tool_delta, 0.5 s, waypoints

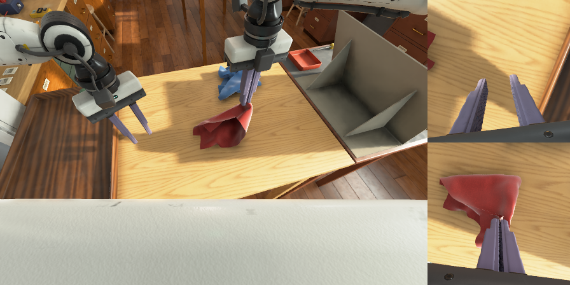R 90 340 339, 0 100 0, 95 0 31, 2. L -215 400 260, 6 100 -5, -76 1 -65, 37. Base. Head 0 60. Camera 507, 0 87 50, 100 0 0

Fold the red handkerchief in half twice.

R478551485499500538502 L539455504498495530500 B500500500
